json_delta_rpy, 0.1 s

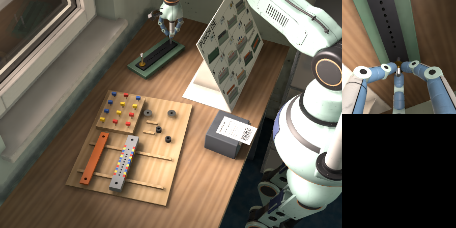R 610 -290 78, 0 0 -100, 47 -88 0, 9, tips 0 -13 145, 12 6 146, -11 6 145. Base. Camera 85 963 1149, 25 -61 -75, -92 -40 1

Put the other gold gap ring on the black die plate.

{"arm": {"position": {"x": 0.0, "y": 0.0, "z": -2.3}, "grip": 0.00}}
